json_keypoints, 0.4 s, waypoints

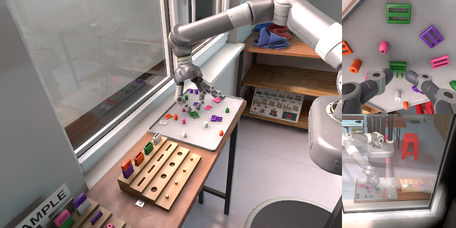R 577 -48 43, -25 23 -94, -67 -74 0, 20, tips 0 -22 176, 30 125 157, 0 21 178, -30 125 156. Camera 271 692 552, 40 -72 -56, -90 -44 -8
{"arm": {"points": [607.0, -76.1, 156.0, 590.2, -33.7, 43.3, 563.5, -63.0, 43.2], "thumb": [0.0, -22.4, 175.8], "index": [30.3, 124.9, 156.7], "middle": [0.0, 20.6, 178.0], "ring": [-30.3, 125.1, 156.4]}}

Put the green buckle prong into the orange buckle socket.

{"arm": {"points": [607.3, -76.0, 147.8, 590.6, -33.6, 35.0, 563.8, -63.0, 35.0], "middle": [0.0, 20.7, 178.0], "ring": [-30.3, 125.9, 156.1]}}
